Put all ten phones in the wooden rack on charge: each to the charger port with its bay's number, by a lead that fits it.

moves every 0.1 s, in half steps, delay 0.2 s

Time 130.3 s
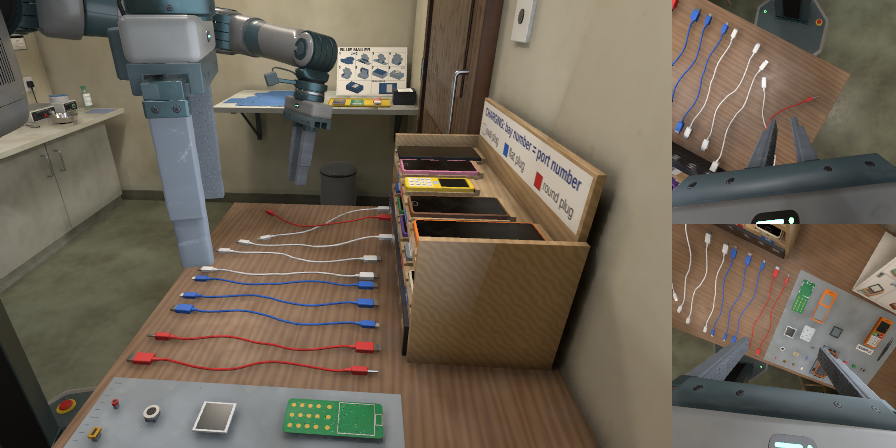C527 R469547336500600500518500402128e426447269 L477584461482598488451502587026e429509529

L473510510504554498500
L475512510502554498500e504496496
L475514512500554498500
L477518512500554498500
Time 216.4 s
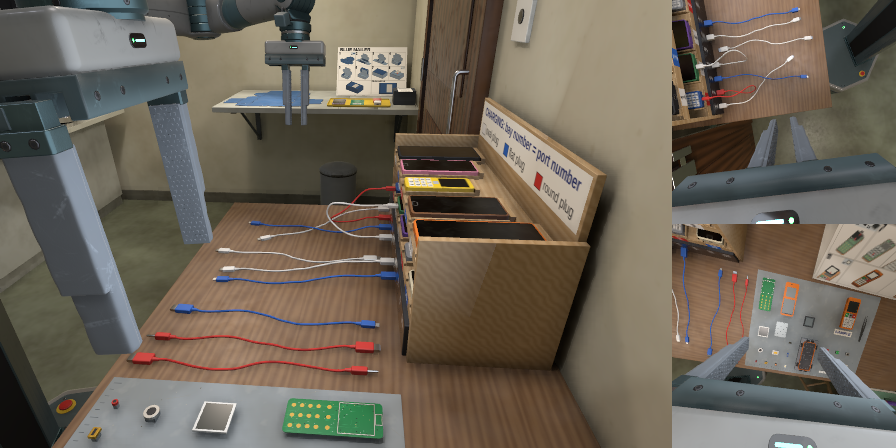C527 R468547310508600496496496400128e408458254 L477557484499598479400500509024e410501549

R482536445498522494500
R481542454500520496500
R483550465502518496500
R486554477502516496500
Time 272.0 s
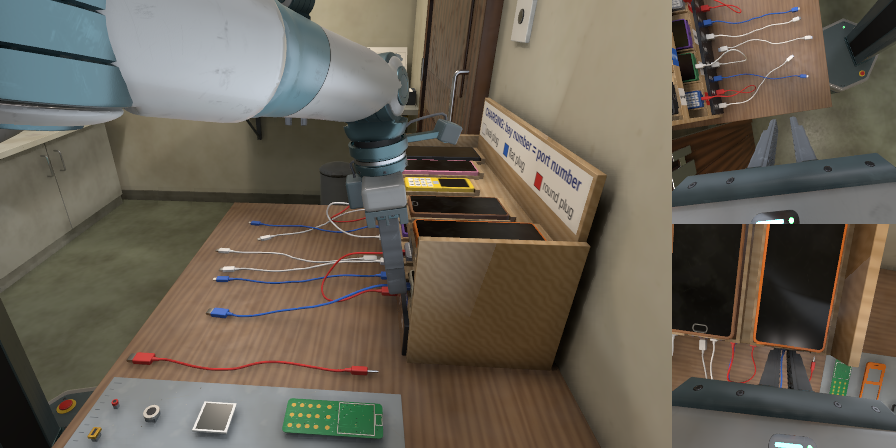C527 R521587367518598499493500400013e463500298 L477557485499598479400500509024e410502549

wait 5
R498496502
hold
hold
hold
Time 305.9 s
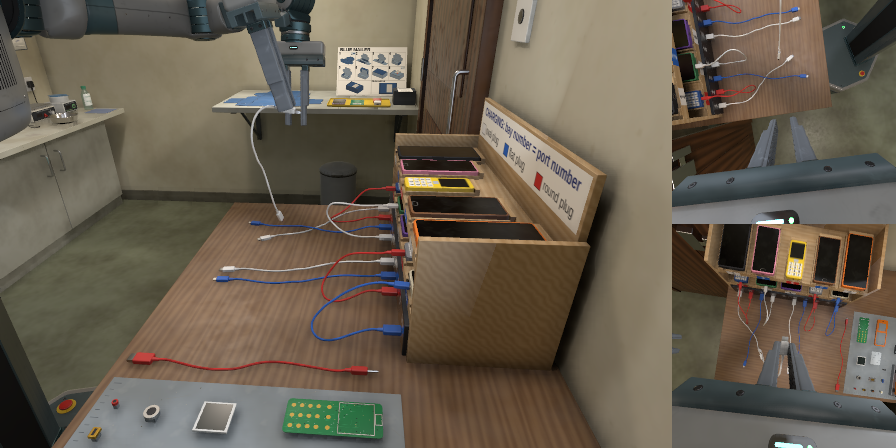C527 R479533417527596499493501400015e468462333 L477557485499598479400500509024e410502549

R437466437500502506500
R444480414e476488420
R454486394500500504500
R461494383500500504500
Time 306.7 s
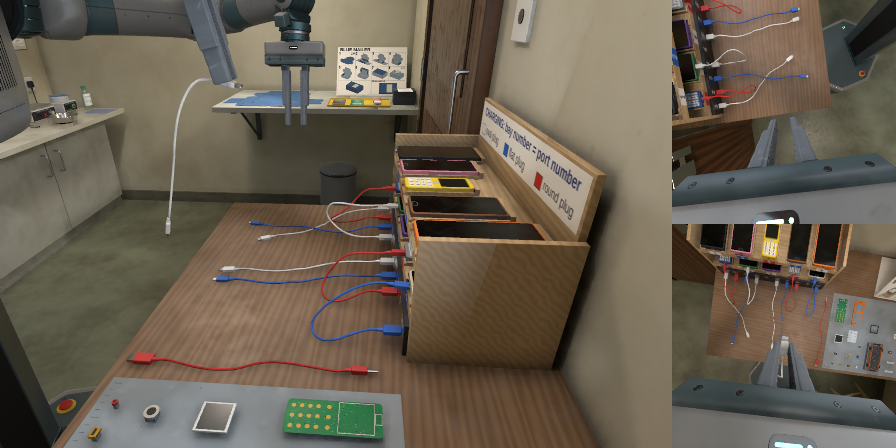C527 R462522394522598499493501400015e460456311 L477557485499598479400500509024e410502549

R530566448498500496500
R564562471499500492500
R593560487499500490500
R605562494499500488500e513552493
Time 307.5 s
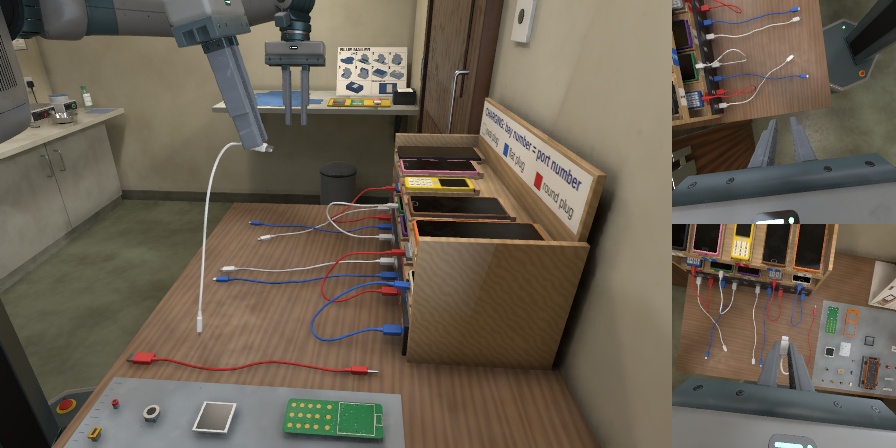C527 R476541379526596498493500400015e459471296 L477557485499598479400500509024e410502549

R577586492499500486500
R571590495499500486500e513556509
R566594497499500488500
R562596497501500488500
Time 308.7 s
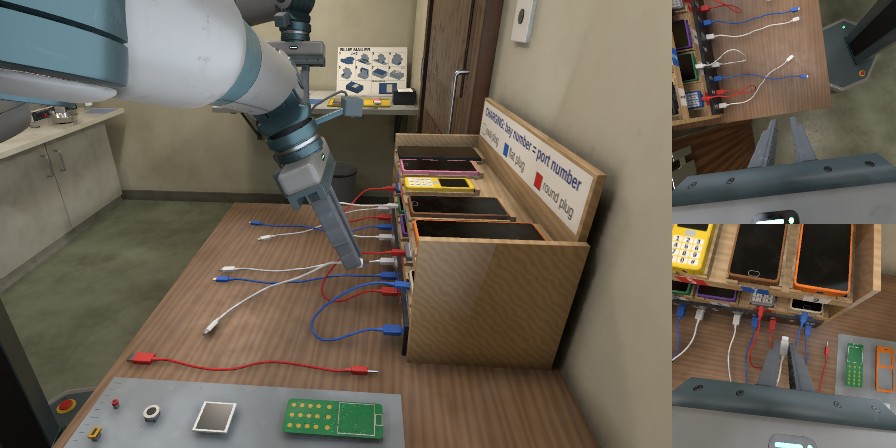C527 R508585377541591497493500400015e463499299 L477557485499598479400500509024e410502549

R529554488
R521536488
R519522485
R517512485
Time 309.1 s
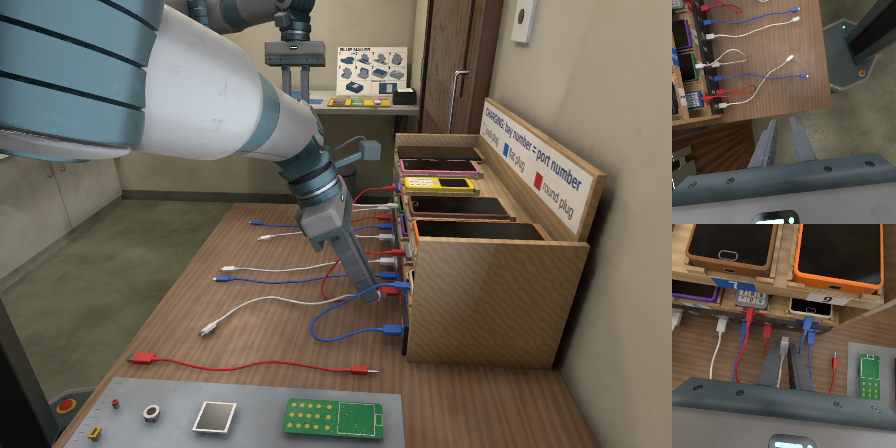C527 R514597375542591497492500400015e464505301 L477557485499598479400500509024e410502549

R513506487
R509502493
hold
hold
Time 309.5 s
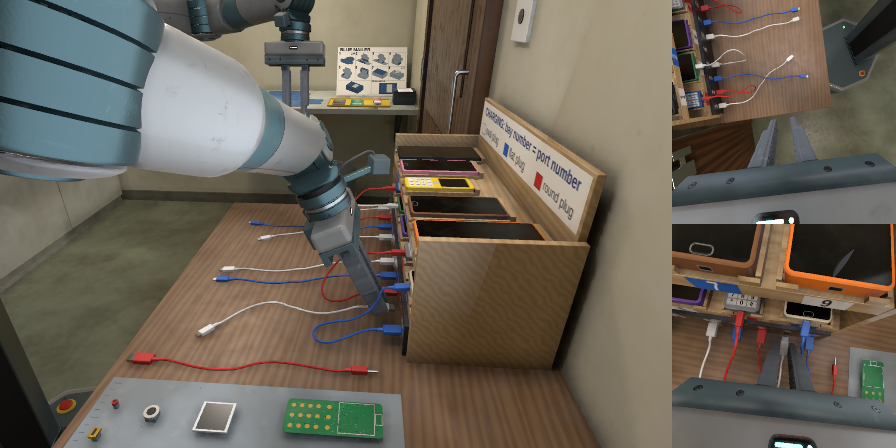C527 R517601373542591497492500400015e463507300 L477557485499598479400500509024e410502549

hold
hold
hold
hold
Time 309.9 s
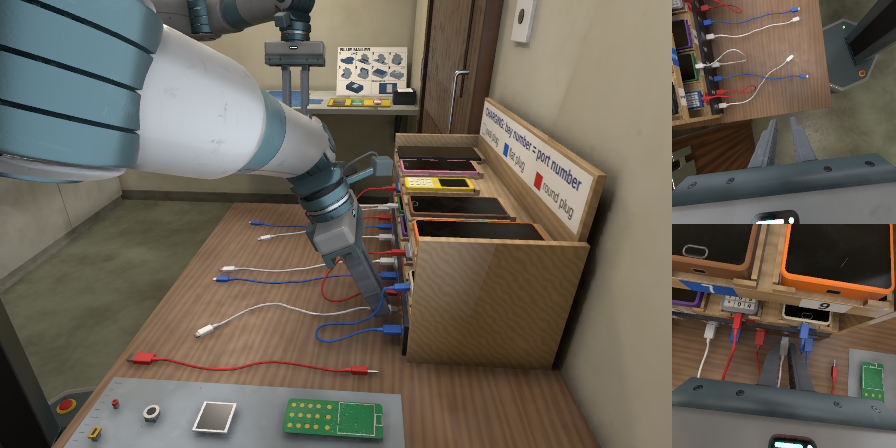C527 R518601373542591497492500400015e463507300 L477557485499598479400500509024e410502549

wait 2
R500498502
hold
R502500502
hold
R502500500
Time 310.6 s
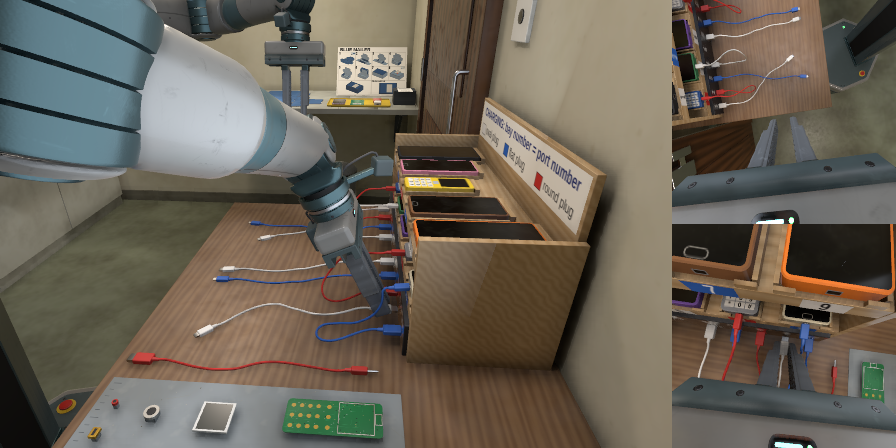C527 R518601373542591497492500400015e463507300 L477557485499598479400500509024e410502549

R502498500
R502498500
R502498500
R502498500
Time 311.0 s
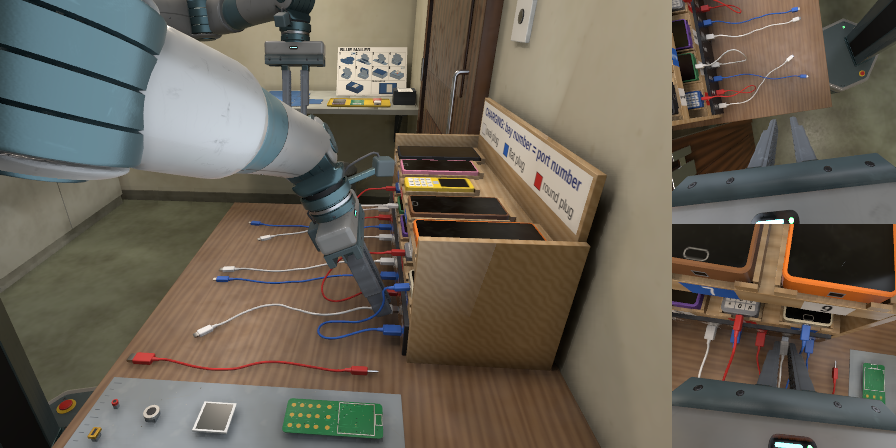C527 R518601373542591497492500400015e463507301 L477557485499598479400500509024e410502549

R504498500
hold
R504498498
R506498498
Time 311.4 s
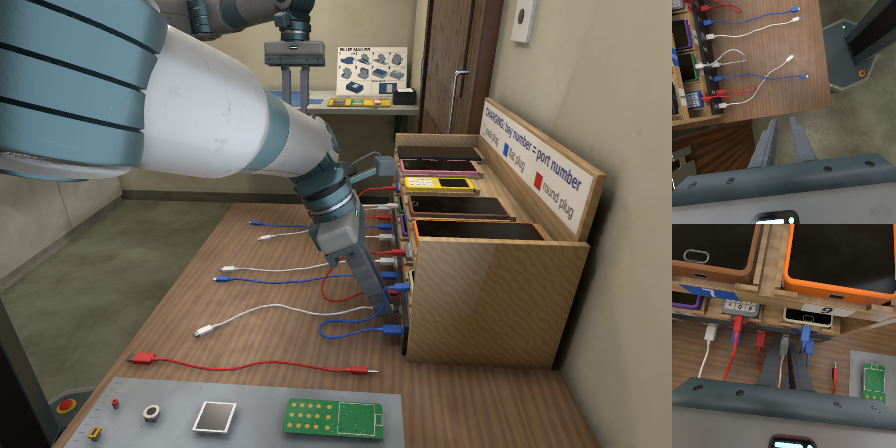C527 R519601373542591497492500400015e464507301 L477557485499598479400500509024e410502549

hold
R508498499
hold
hold
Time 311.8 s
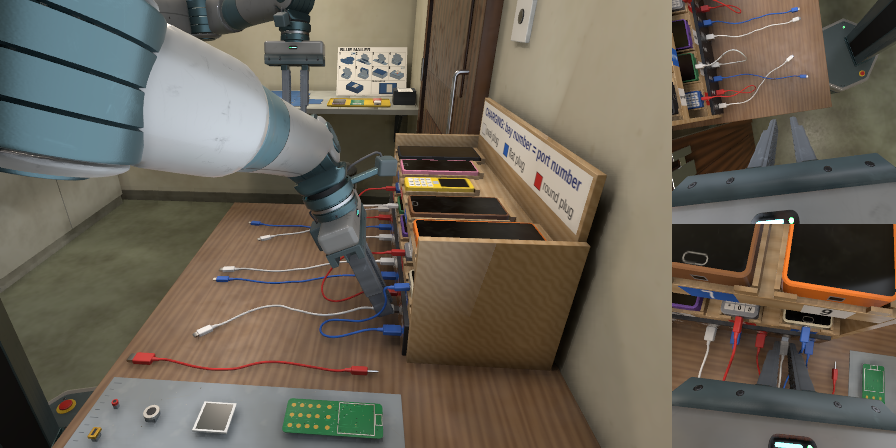C527 R519601373542591497492500400015e464507301 L477557485499598479400500509024e410502549

R508500499
hold
R510500499
R510500499
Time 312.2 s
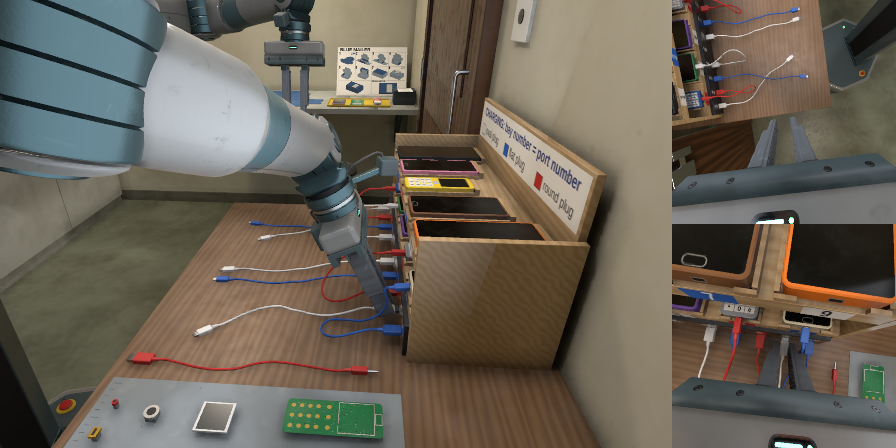C527 R519601373541591497492500400015e464507301 L477557485499598479400500509024e410502549

R510498499
R510498499
R512500499
hold
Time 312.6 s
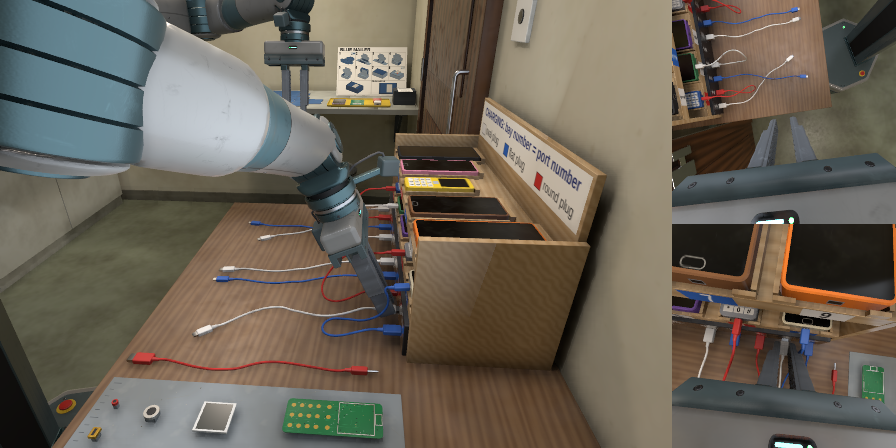C527 R519601373541591497492500400015e464507301 L477557485499598479400500509024e410502549

R512498499
R514498499
hold
R516498499
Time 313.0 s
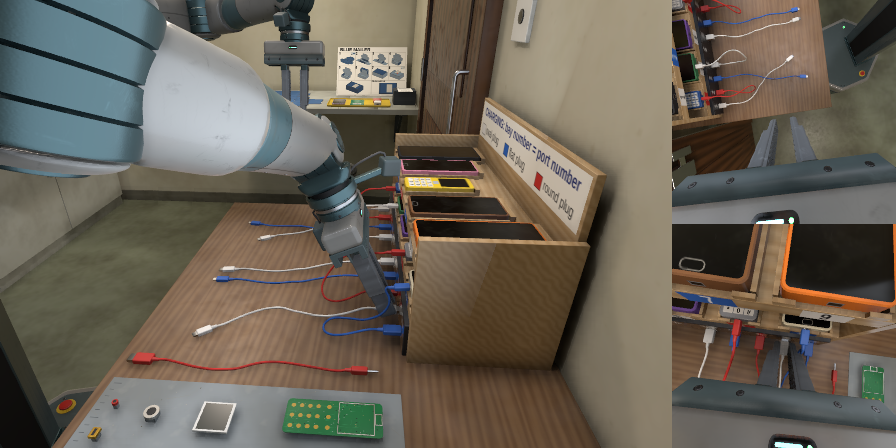C527 R520601373541591497492500400015e464507301 L477557485499598479400500509024e410502549

hold
R514498499
hold
R514498499
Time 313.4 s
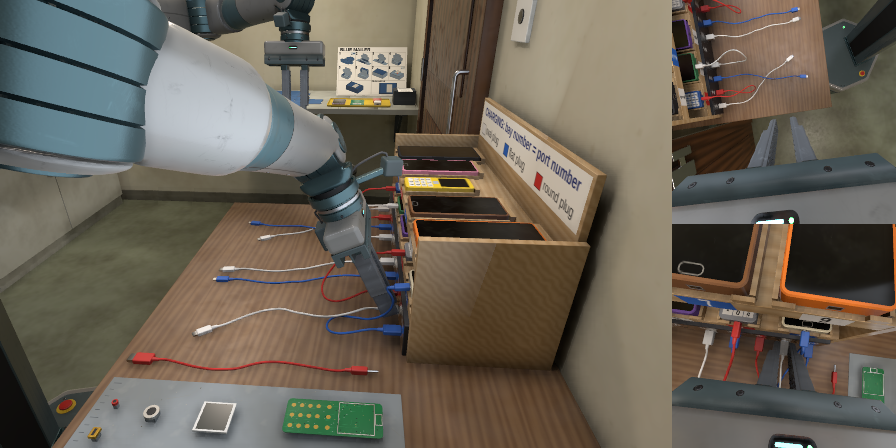C527 R520601373541591497492500400015e464507302 L477557485499598479400500509024e410502549

R514498499
R500500500500500500500
hold
hold
hold
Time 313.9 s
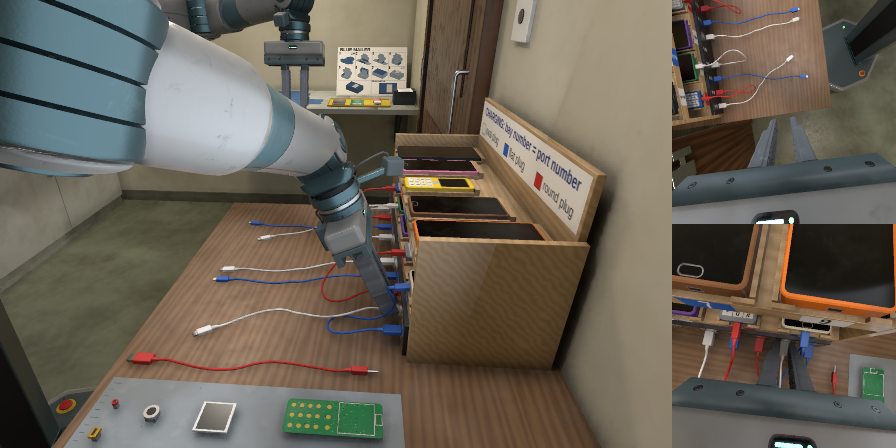C527 R521601373541591497492500400015e464507302 L477557485499598479400500509024e410502549

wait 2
R498500500
R496498500
R494498500
hold
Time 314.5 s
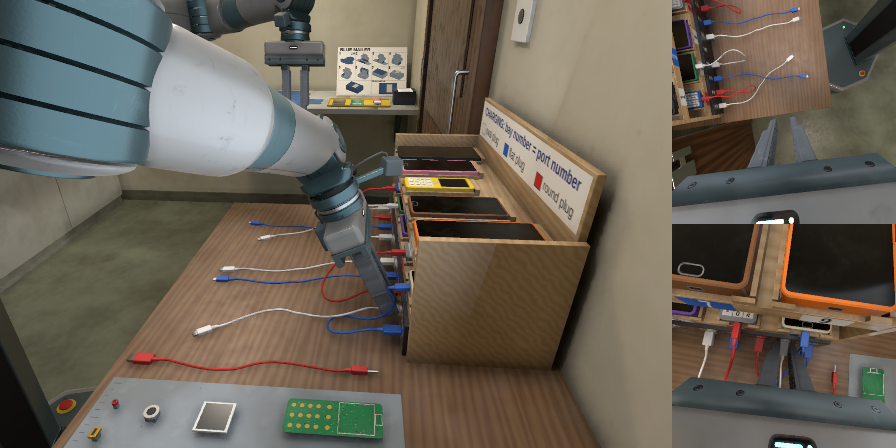C527 R521601373542591496491500400015e464507302 L477557485499598479400500509024e410502549

hold
hold
R494498502
hold
hold
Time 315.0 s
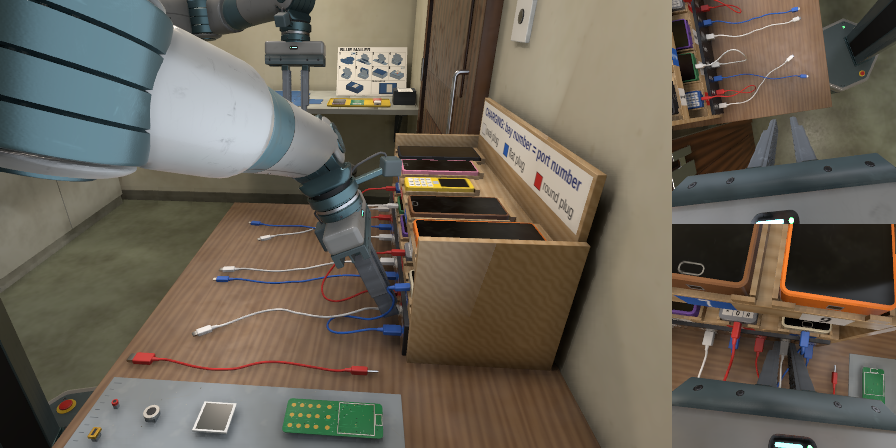C527 R521601373542591496492500400015e464507301 L477557485499598479400500509024e410502549

R494498502500498502514
R494498502500498502507
hold
hold
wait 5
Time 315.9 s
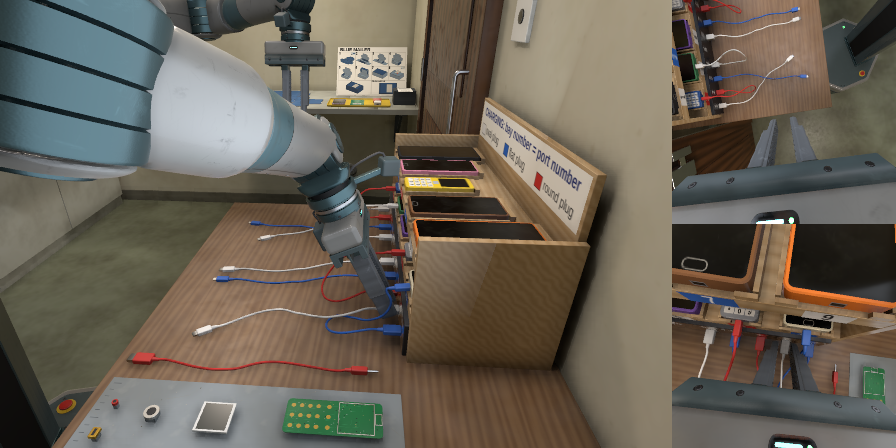C527 R520601373542591497492500400022e464507302 L477557485499598479400500509024e410502549

hold
hold
R480486500500502500500
R460470503
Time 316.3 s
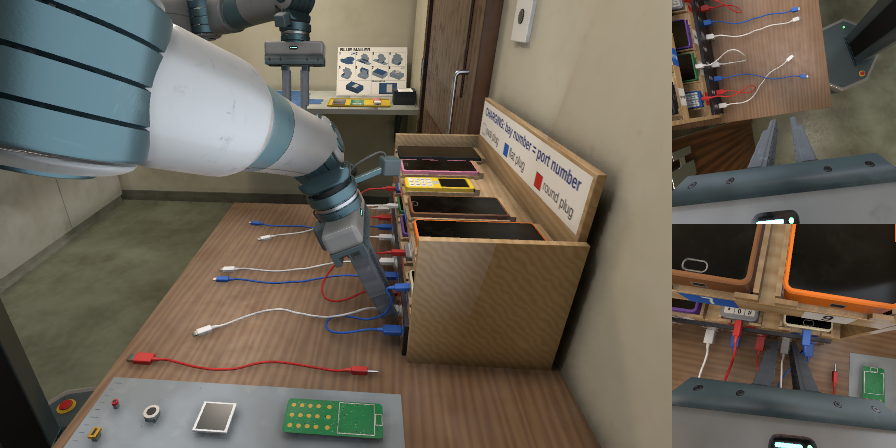C527 R520601373542591497492500400022e464507302 L477557485499598479400500509024e410502549

R437442505502508498500
R421418506502514498500
R417398506500522500500
R420390502500526500500
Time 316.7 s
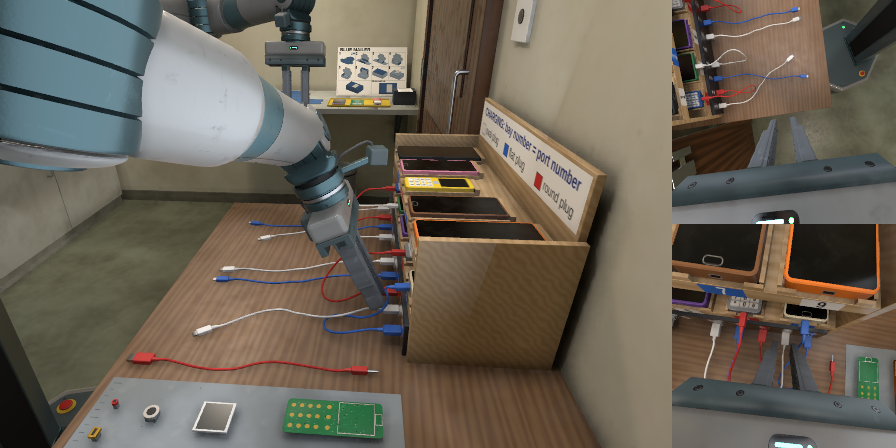C527 R514596374542591496490500400022e463505300 L477557485498598479400500509024e410502549

R426412496500532502500
R431442489500538502500
R435472483500544502500e509488517
R439488481502548504500
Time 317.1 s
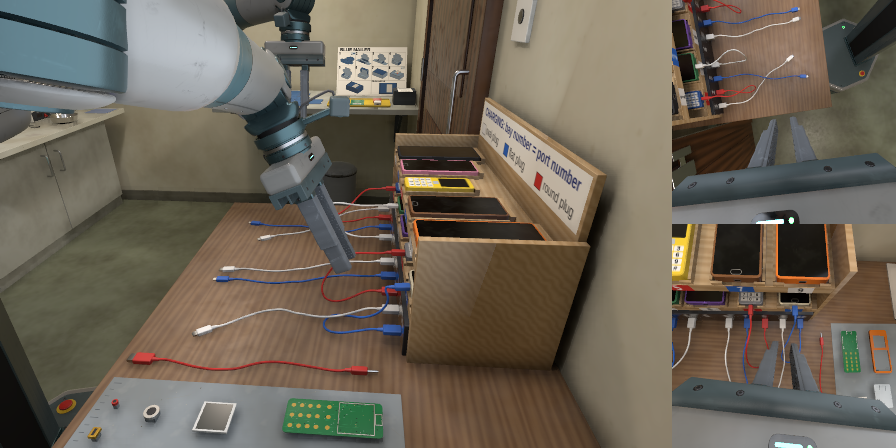C527 R502581374541591491476501403022e463498298 L477557485499598479400500508024e410502549

R441496480502550504500
R441500480502550504500
R444500478502550502500
R446500478502550502500
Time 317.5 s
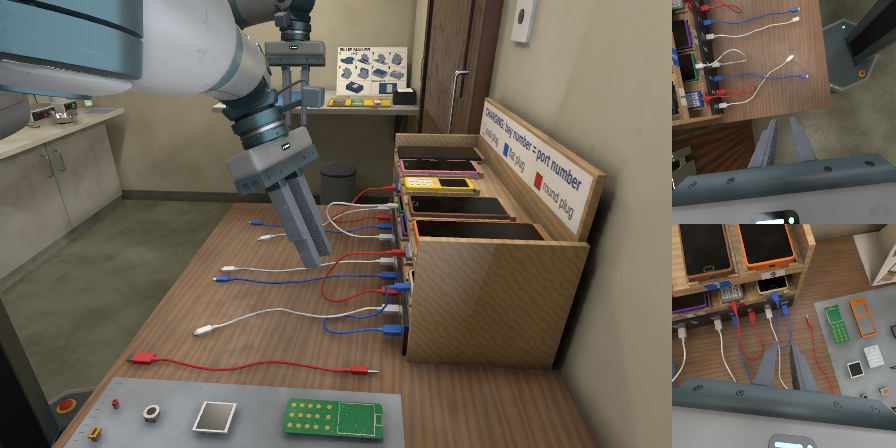C527 R493579371536591482453501412022e464497301 L477557485498598479400500509024e410501549

R449500478502550502500
R450500476502550502500
R452498476502552502500
R452498476504552502500
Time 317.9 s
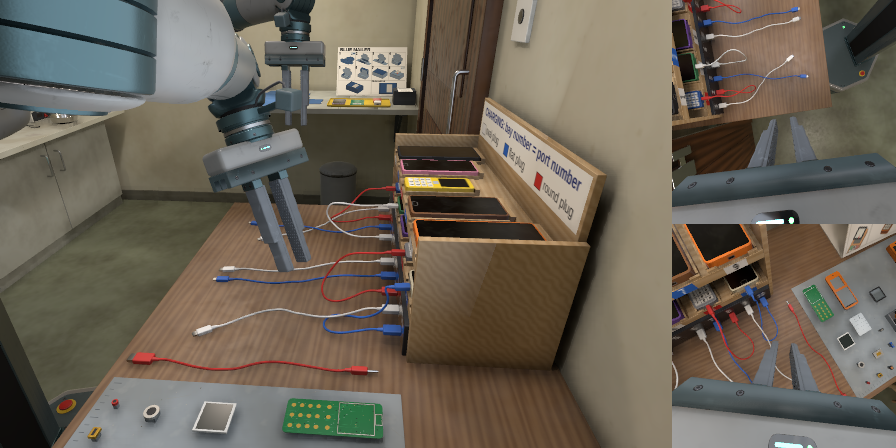C527 R485579368529592474431502428022e465499302 L477557485499598479400500509024e410501549

R452498476504552504500
R451498478504550504500e498504496
R453498478502550502500e500490496
R455498481502550502500e502478500
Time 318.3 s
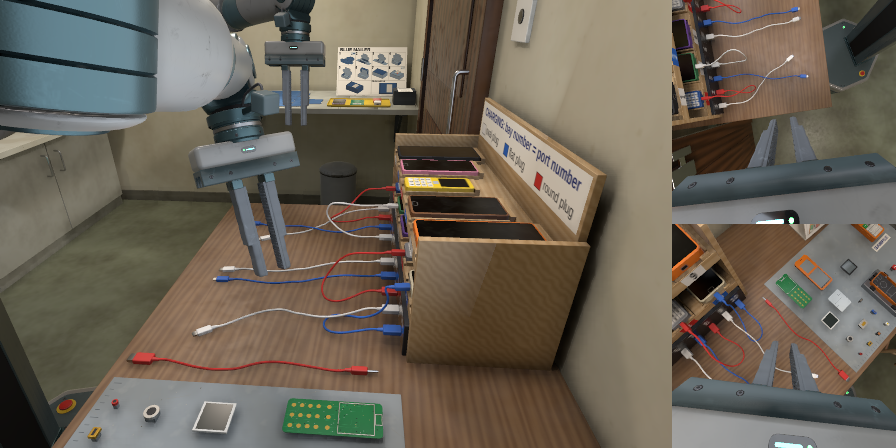C527 R478579365520593469414502450022e464502302 L477557485499598479400500509024e410501549

R455498483502550502500
R455500485502550504500
R455500483502550502500
R455500483502550502500
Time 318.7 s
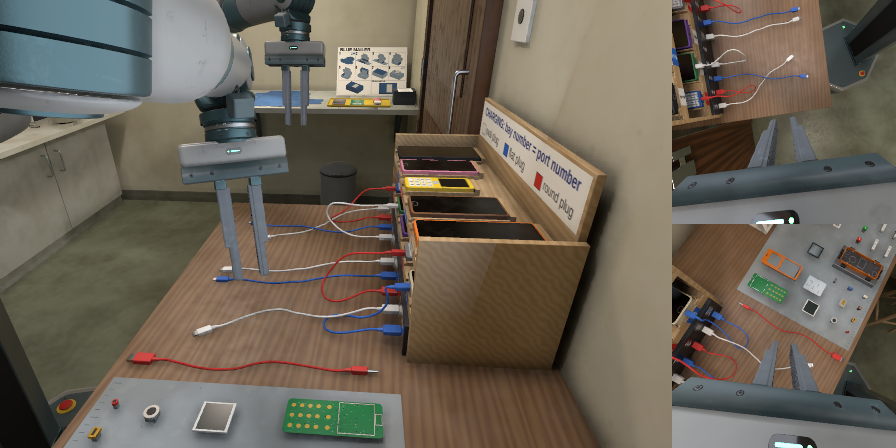C527 R471579362510594466403501474022e464500301 L477558485499598479400500509024e410502549

R455500481500550502500
R455502481498550502500e493506483
R455502481498550502500
R455504483498550502500
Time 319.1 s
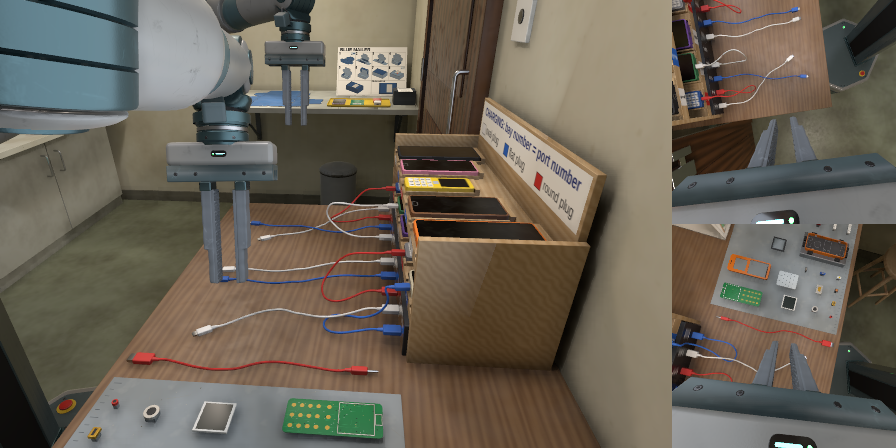C527 R464579359500594466400500501022e463501299 L477557485499598479400500509024e410502549

R455506483498552502500
R455508483498552502500
R455512483498550502500
R455514485498550502500
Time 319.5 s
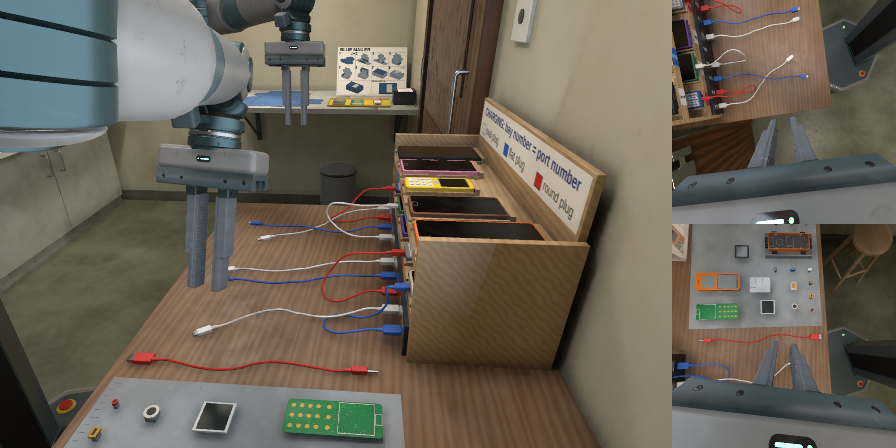C527 R458580357490593466404500528022e462502296 L477557485499598479400500509024e410502549

R457514487498550502500
R459514489498550502500
R461516489498550500500
R465516489498550500500
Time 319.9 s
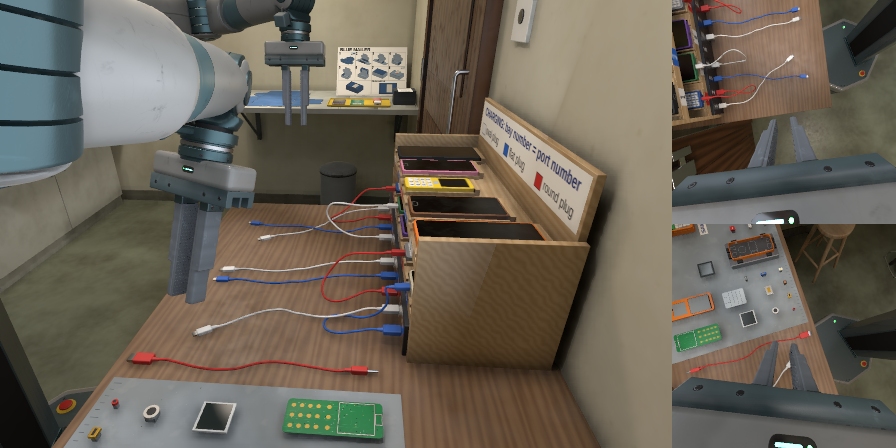C527 R451582354480593469415499553022e459505292 L477557485499598479400500509024e410502549

R465518489498550502500e478510468
R467518489498550502500
R471518490498550502500
R471520492498552500500
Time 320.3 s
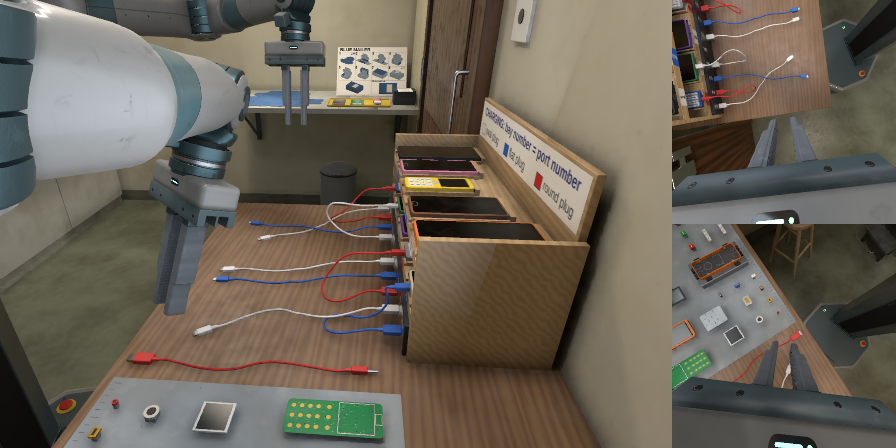C527 R446585353472593475432500574022e456507288 L477557485499598479400500509024e410502549

R472520494498552502500
R474522496500550502500
R476526496500550502500
R478530496500550502500
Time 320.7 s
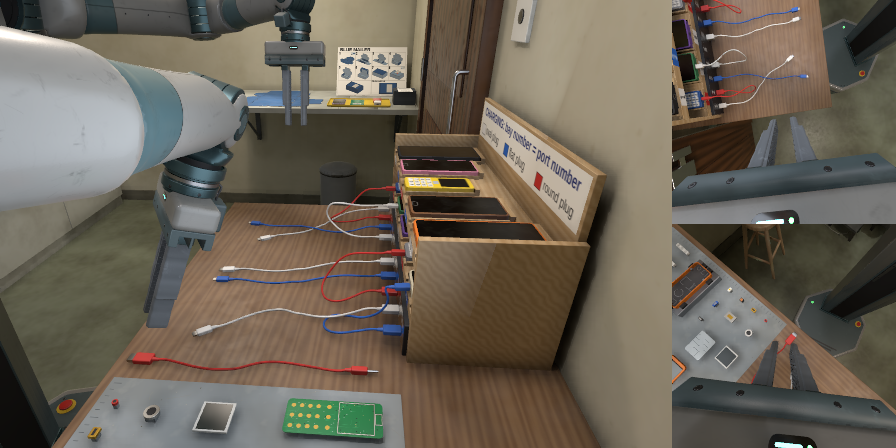C527 R442588352465592482455500589022e452509282 L477557485499598479400500509024e410501549

R482532499500550502500
R484534499500550504500
R486534499500548504500
R488534499500544502500
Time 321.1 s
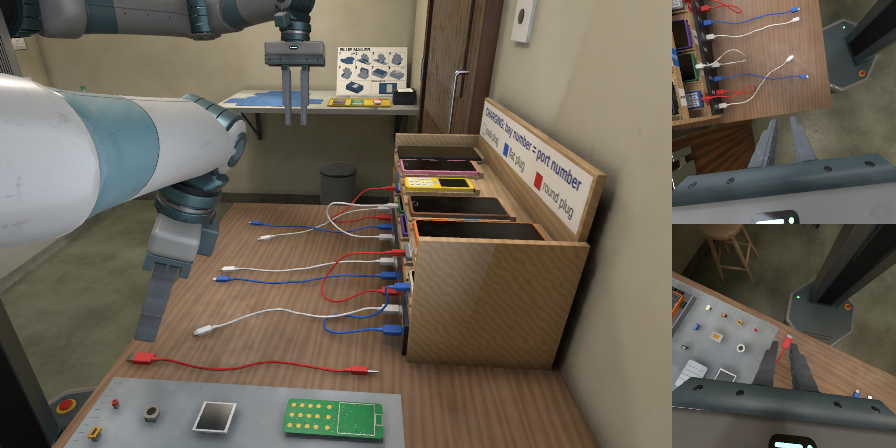C527 R439593351460591492481500598022e447512277 L477557484499598479400500509024e410501549

R492528501500536502500
R494522502500528500500
hold
R498506500500510500500
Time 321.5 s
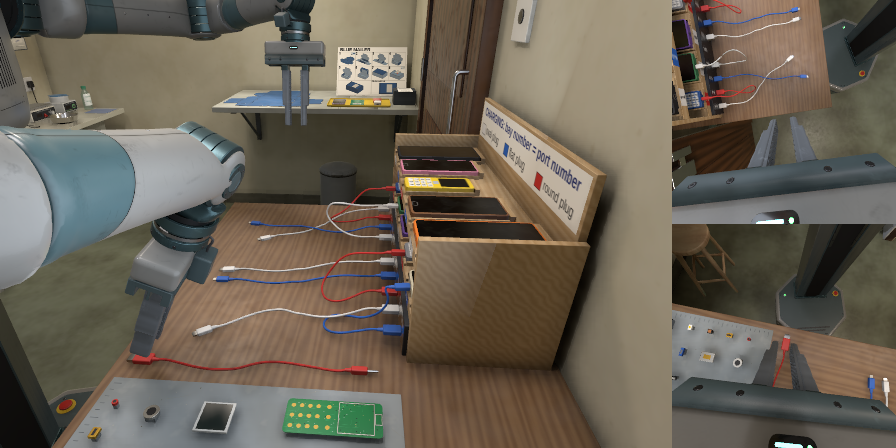C527 R437598351458591501503500600022e442514272 L477557484499598479400500509024e410501549

hold
hold
hold
R498500500500500500504
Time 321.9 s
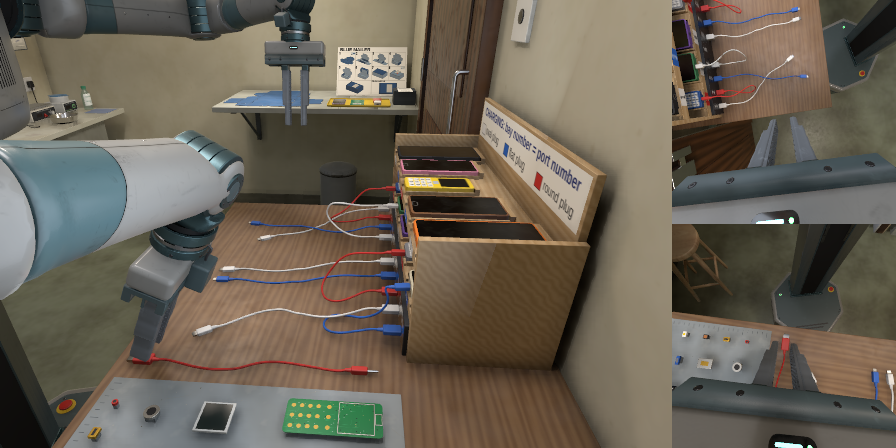C527 R437600351458591504509500600022e441515271 L477557484499598479400500509024e410501549

R496502502500498500500
R494506504
R492510503
R492512503500498500500
R492512503
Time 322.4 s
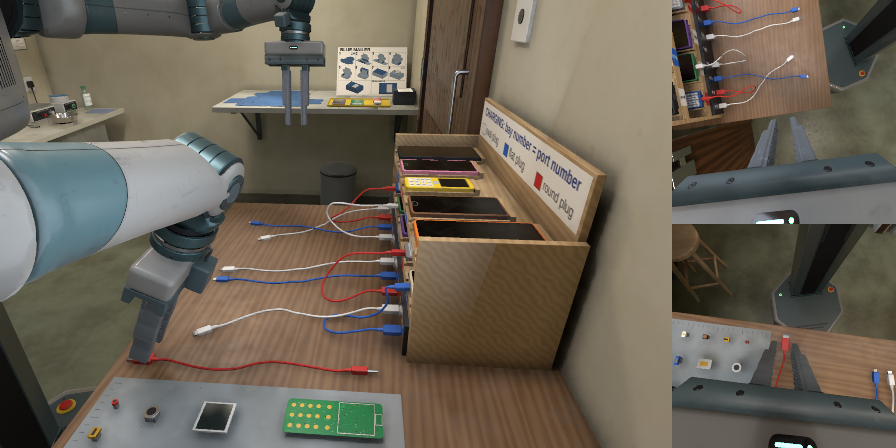C527 R437600351458591503509500600026e441515271 L477557484499598479400500509024e410501549

R494514504
R496514502
R496512500
R496510500
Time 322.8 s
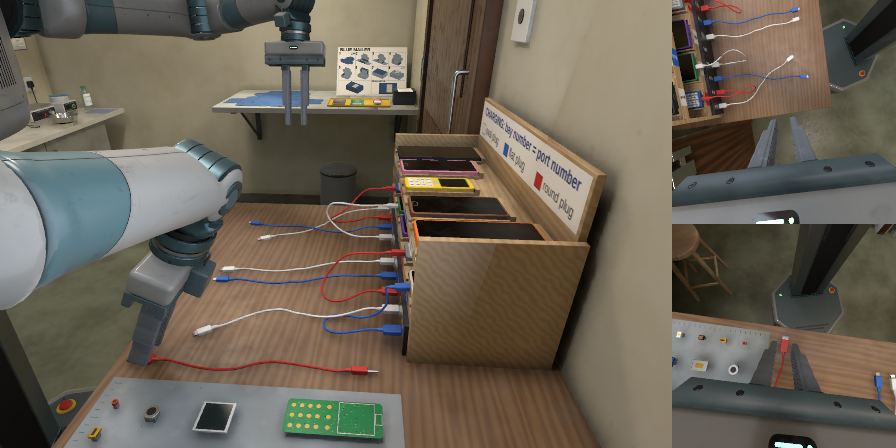C527 R436602352458591503508500600026e441517272 L477557484499598479400500509024e410501549

R496508500
R498506500
hold
hold
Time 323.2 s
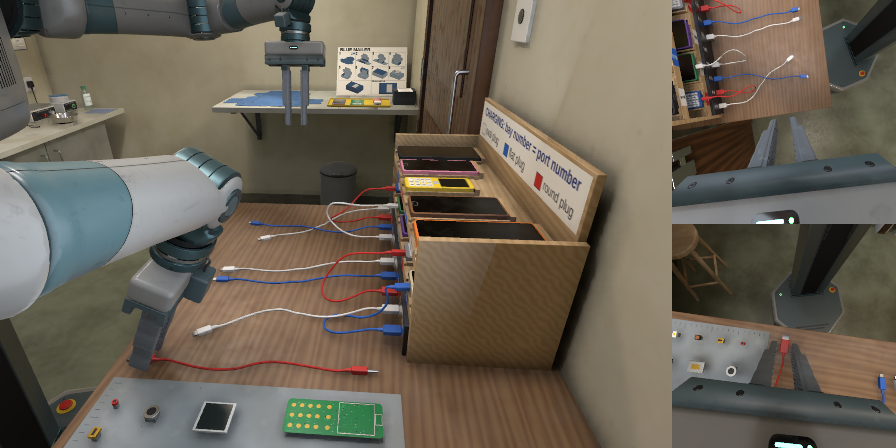C527 R436604352458591503508500600026e441518272 L477557484499598479400500509024e410501549

R498500500
hold
R496502500
hold
R498502500
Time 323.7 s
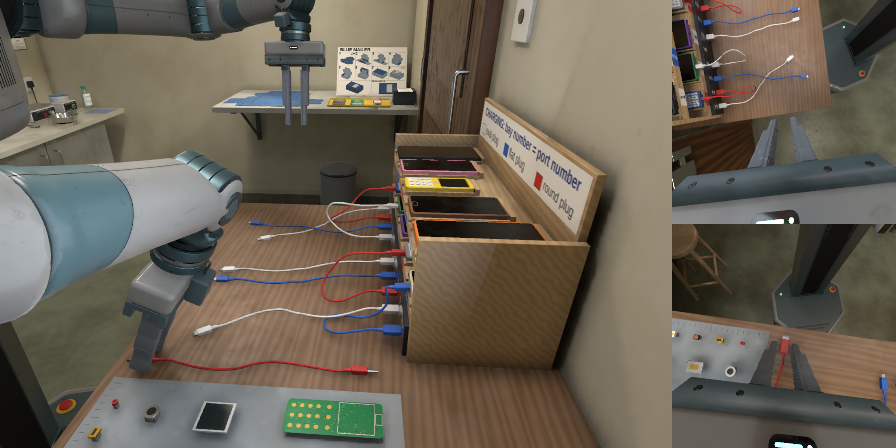C527 R436605352458591503508500600026e441518272 L477557484499598479400500509024e410501549

R500502502
hold
R498502502
hold
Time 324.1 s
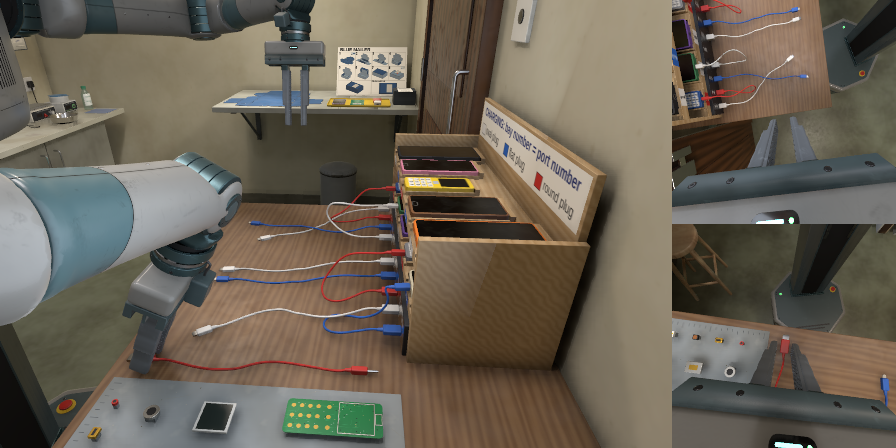C527 R436606352458591503508500600026e441518272 L477557484499598479400500509024e410501549

R498498500
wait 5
R498498500500500500474
hold
hold
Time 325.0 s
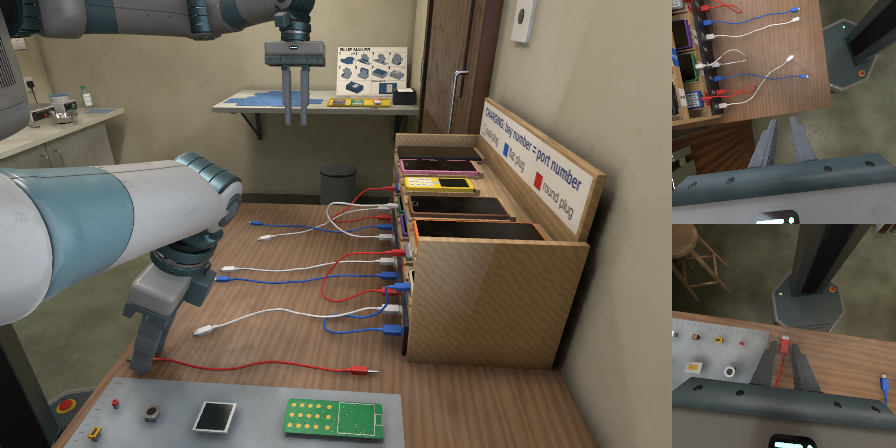C527 R436606352458591503508500600024e441518272 L477557484499598479400500509024e410501549

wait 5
R496476502500496498500
R496450502500492496500
R498418502501488492500
R498394502501484492500
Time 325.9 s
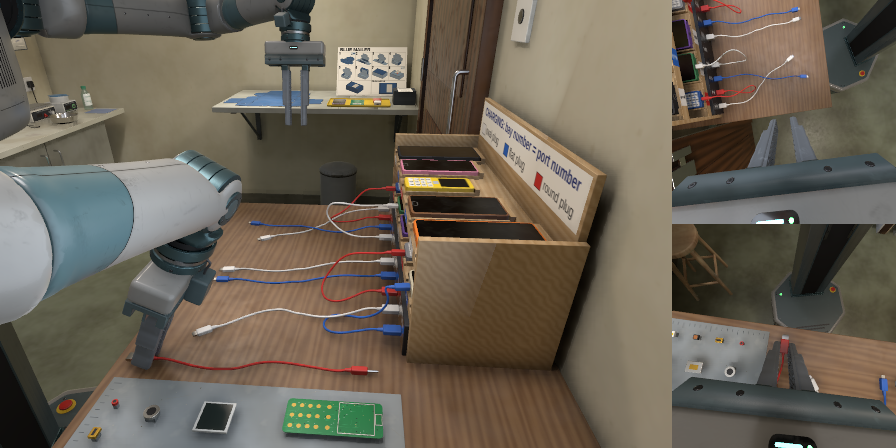C527 R435604352458591503507500600015e441518272 L477557484499598479400500509024e410501549

R500378500501478492500
R506368498501474492500
R516362495501470492500e519430507
R529360494501468490500
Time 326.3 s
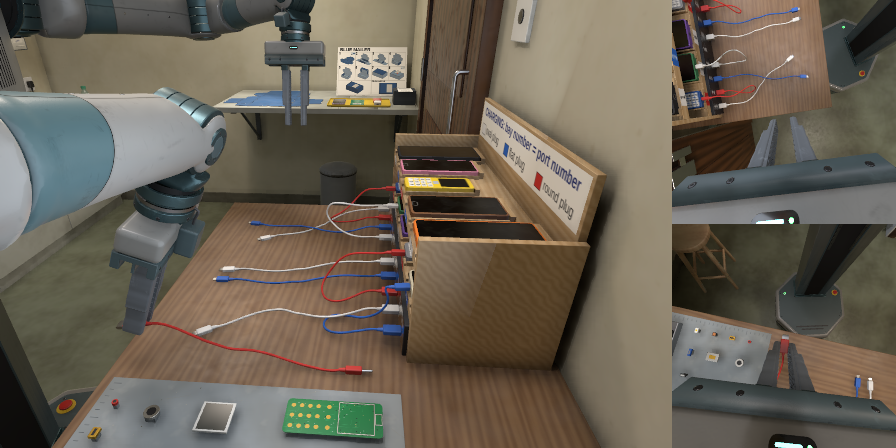C527 R436588352462593500498499600015e442512271 L477557484499598479400500509024e410501549

R539358493501466490500
R545360493501466490500
R546368495501464490500
R544376499501464492500e522434524
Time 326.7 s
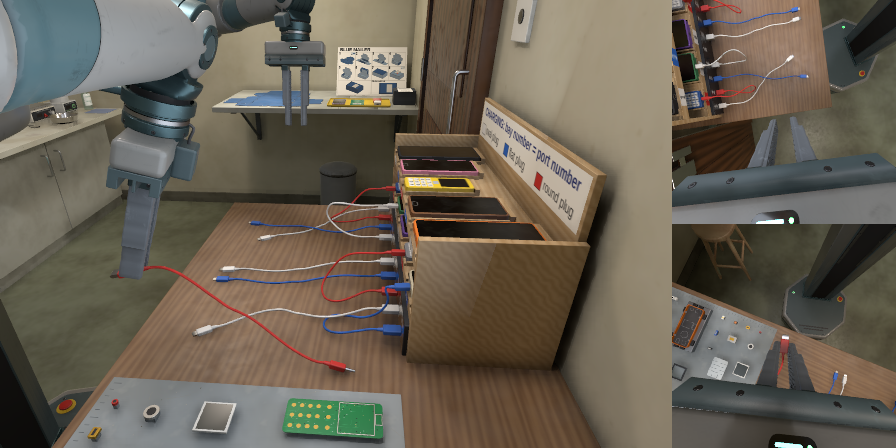C527 R440567352468595495481499598015e444501272 L477557484498598479400500509024e410502549

R540384503503460492500
R534390507502454494500
R527392510502452494500e522426534
R523394514502448496500e517408535
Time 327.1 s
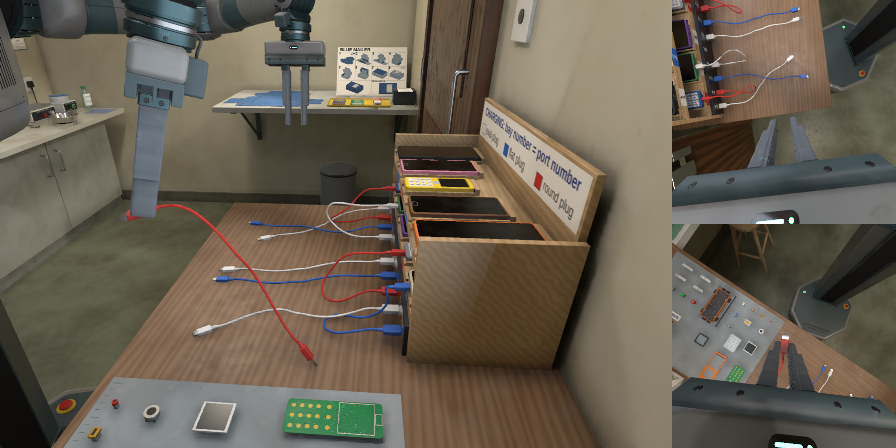C527 R448548351475596490462499593015e447491275 L477557484499598479400500509024e410502549

R523398518502448496500e511400537
R520406522502448496500e507404537
R520420524504448494500e505416536
R520434528504450494500e505422536
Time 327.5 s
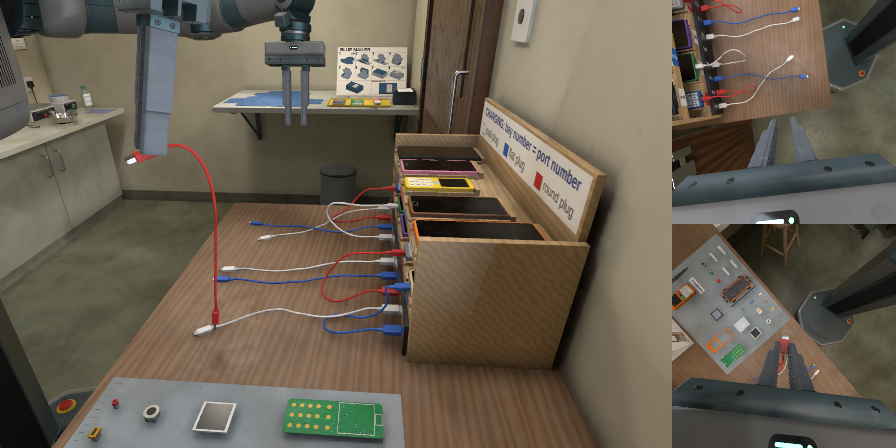C527 R452532354480597485438499579015e449478280 L477558484498598479400500509024e410501549

R518454527504450496500e505436536
R518472529502448496500
R516482533502448498500e515466541
R515488539500448498500e516462547
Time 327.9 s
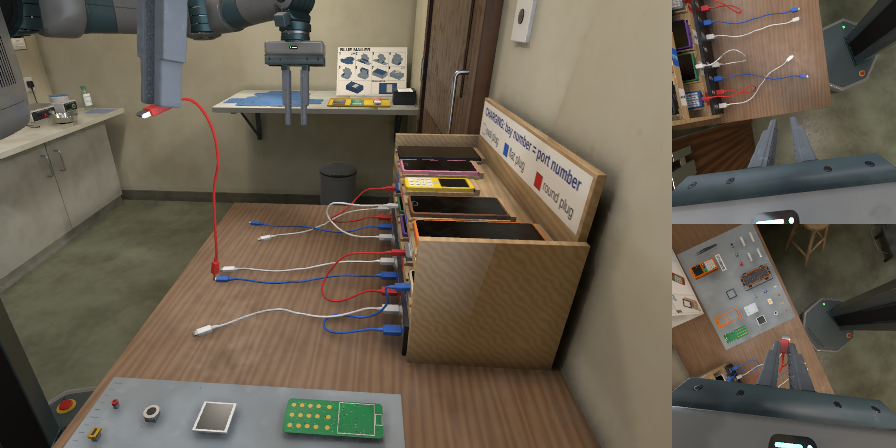C527 R455522358487598483419499559015e450465285 L477557485499598479400500509024e410501549

R513492545500448500500
R512494551500448500500
R510494557500448500500e528486560
R510492559502448498500
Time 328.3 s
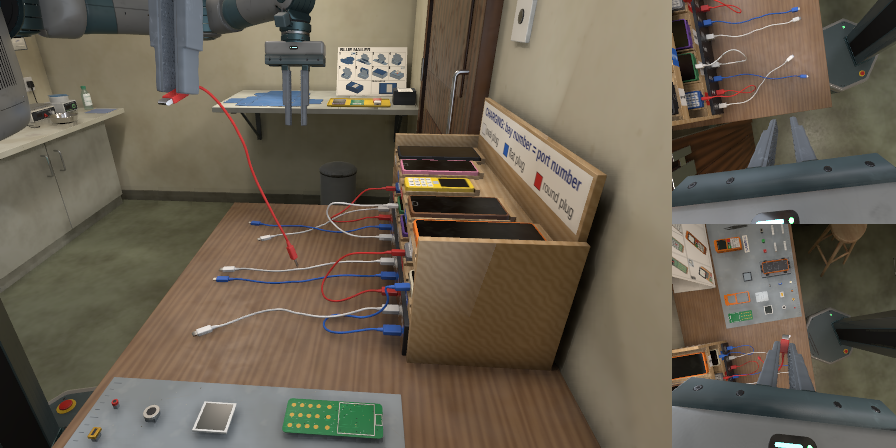C527 R458520364493598480406500534015e452459292 L477557485499598479400500509024e410501549

R509494561502448498500
R509494563502448500500e523480564
R507496565500448500500e519470566
R507496567500448500500
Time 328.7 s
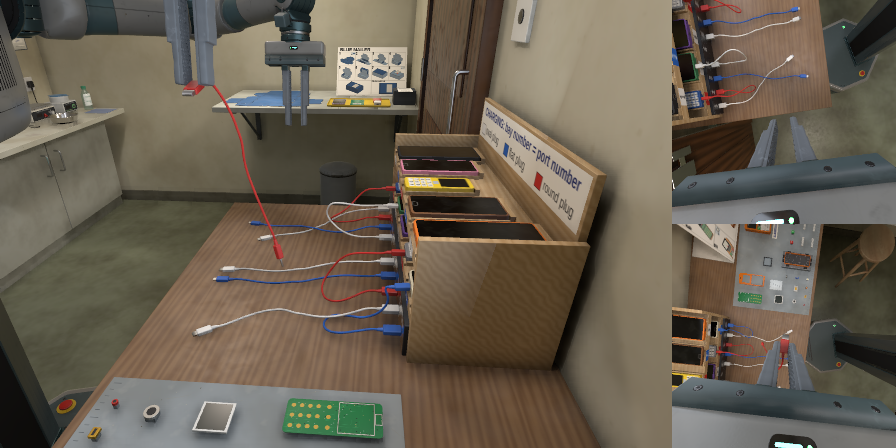C527 R460520373499598479400500506015e456457301 L477557485499598479400500509024e410502549

R505498567500448498500
R505498567502448500500
R505498565502448500500e520500560
R505498563502448500500
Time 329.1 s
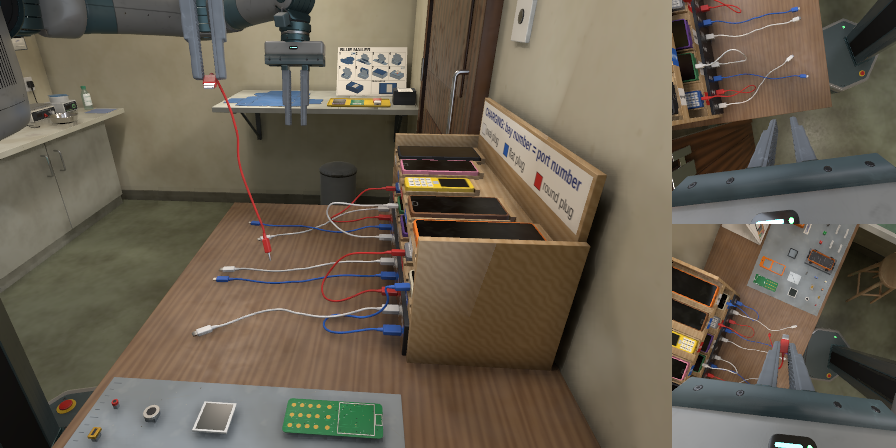C527 R461519384505598479402500478015e459453311 L477557485499598479400500509024e410501549

R503498560500448500500
R502500558500448498500
R502500556500448498500
R502500556502448500500
